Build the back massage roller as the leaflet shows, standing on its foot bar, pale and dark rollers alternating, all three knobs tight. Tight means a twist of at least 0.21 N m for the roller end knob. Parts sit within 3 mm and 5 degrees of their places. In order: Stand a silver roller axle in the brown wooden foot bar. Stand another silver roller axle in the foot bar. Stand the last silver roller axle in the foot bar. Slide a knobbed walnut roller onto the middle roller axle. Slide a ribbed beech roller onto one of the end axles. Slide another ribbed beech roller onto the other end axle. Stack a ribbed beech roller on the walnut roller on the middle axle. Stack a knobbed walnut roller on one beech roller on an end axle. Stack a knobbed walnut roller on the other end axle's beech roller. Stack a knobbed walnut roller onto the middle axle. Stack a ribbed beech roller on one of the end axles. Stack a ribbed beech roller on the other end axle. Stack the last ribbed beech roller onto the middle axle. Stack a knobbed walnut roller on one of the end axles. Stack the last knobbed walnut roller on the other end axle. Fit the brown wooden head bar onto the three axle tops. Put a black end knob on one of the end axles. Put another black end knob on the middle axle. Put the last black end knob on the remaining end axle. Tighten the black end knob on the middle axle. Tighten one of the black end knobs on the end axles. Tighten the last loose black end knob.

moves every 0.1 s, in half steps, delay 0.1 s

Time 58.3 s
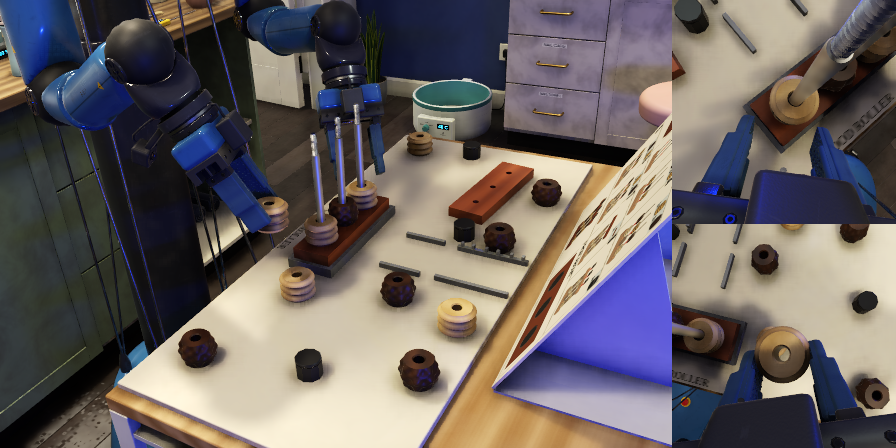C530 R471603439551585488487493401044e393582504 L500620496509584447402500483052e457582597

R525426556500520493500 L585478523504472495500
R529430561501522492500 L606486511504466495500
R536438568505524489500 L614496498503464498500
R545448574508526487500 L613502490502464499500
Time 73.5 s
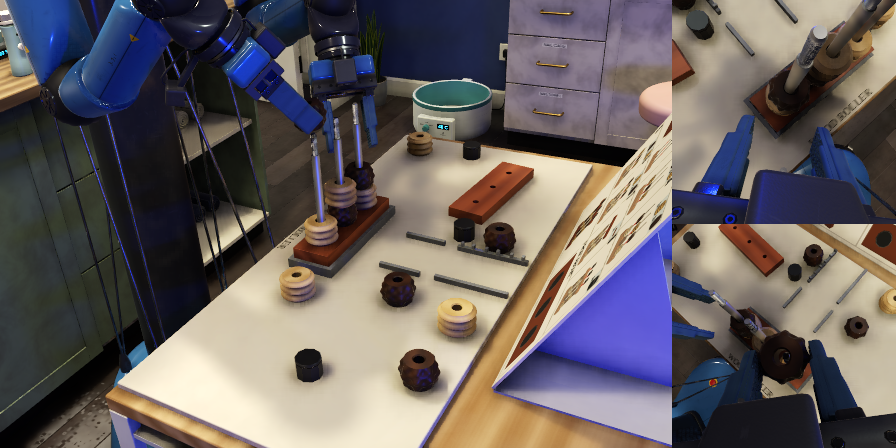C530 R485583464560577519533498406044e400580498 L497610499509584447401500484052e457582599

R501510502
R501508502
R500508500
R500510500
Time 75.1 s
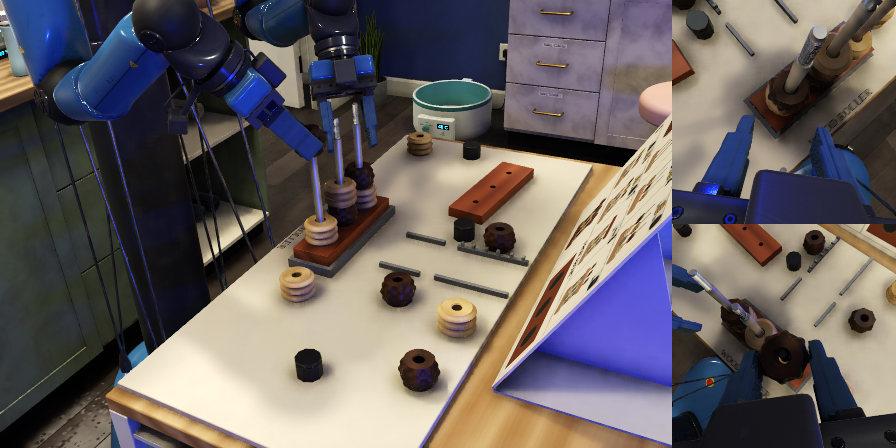C530 R484592463560577519533498406044e397581501 L497610499509584447401500484052e457582599

R501510502
R501508502
hold
hold
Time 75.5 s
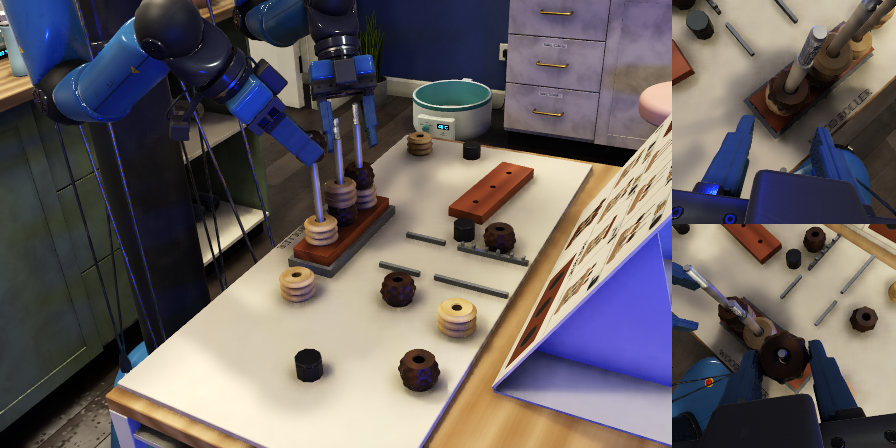C530 R484593463560577519533498406044e396581502 L497610499509584447401500484052e457582599

hold
R500504500501500504500
R501510502500500507500
R504518502497500510500
R504530502496500512500
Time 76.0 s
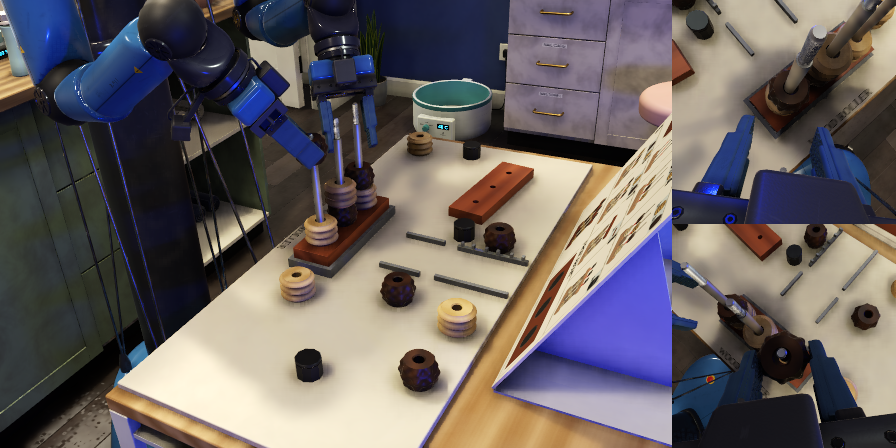C530 R484595463558579520533499406044e397581501 L497610499509584447401500484052e457582599

R503550500497500510500
R502568499498500504500
R500574503500500503500
R500570503
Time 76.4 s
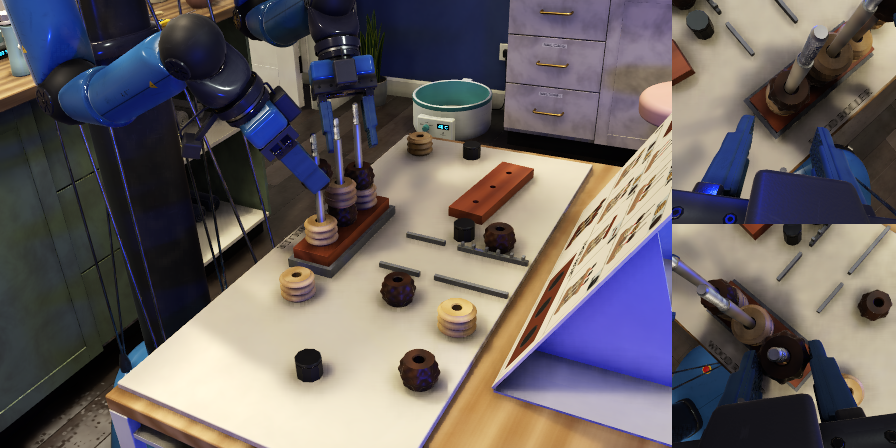C530 R485606463552583518533500406044e397581503 L498610499509584447401500484052e457582599

R498548501
R500524500499500498514
R501508502500500500508
hold
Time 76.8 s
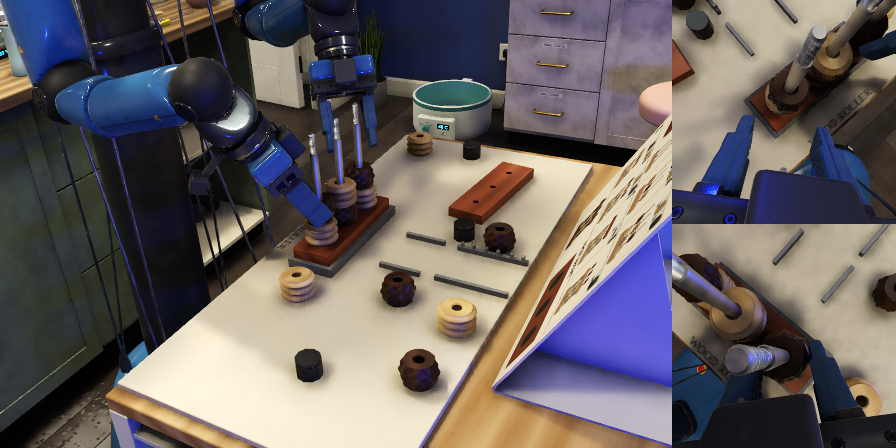C530 R485617464552583518533500406044e395582504 L497610499509584447401500484052e457582599

R500500500
hold
hold
R499498498
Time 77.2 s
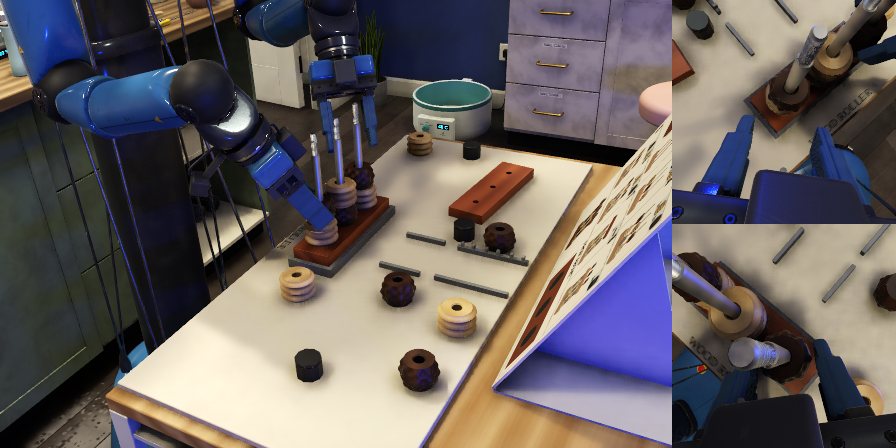C530 R485617464552584518533500406052e395582504 L497610499509584447401500484052e457582599

R490492497
R480486492
R468476483499502498500
R463468472499504498510
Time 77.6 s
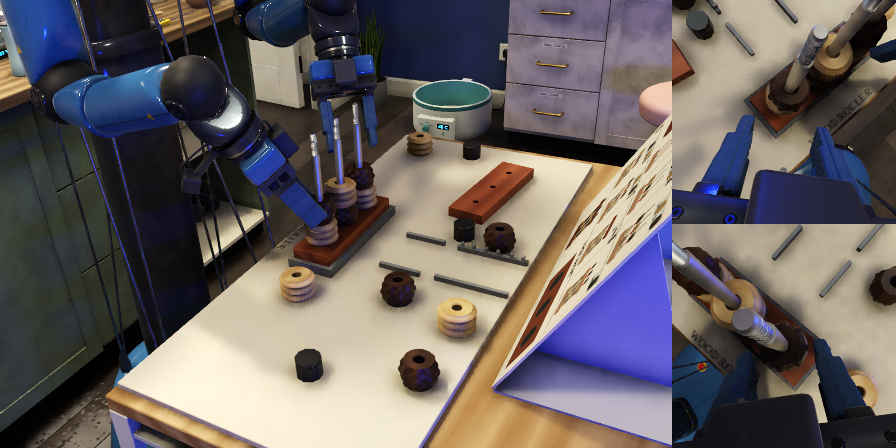C530 R482615462552583518533500406052e394582505 L498610499509584447401500484052e457582599

R479466453498512497500
R505470438498520497500
R537484432499528496500
R566500434502532496500
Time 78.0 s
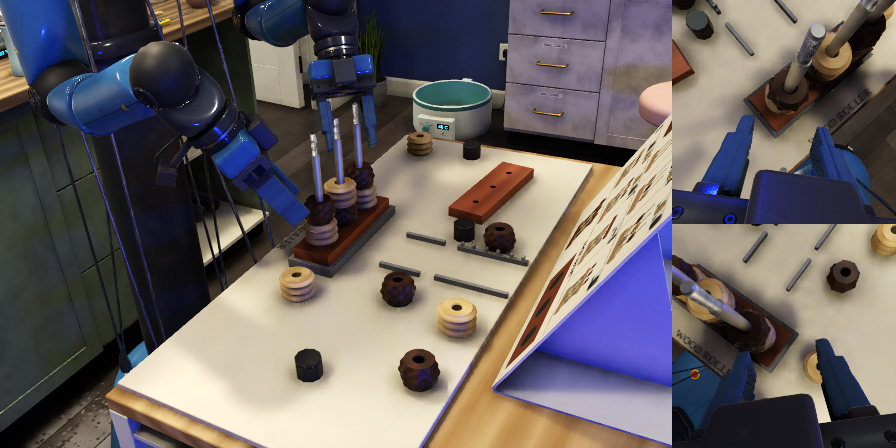C530 R480608451556582510521498402062e394582503 L497610499509584447401500484052e457582599

R584520452506532498500
R591538472506528501500
R582550481503526505500
R570554482501524504500
